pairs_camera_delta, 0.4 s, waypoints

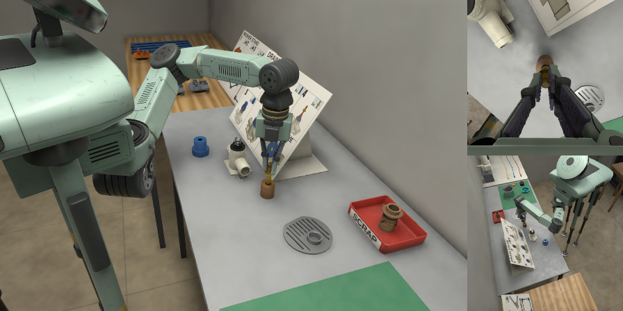R 97 25 864, -2 83 56, 97 14 -18, 10. Base. Camera 611, 2 -83 -56

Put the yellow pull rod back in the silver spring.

position x=-17 y=-74 z=-14 rotation rx=+0.0 ry=+0.0 rz=+0.1 grip=-3 | base forward=+0 left=+0 turn_left=+0.0
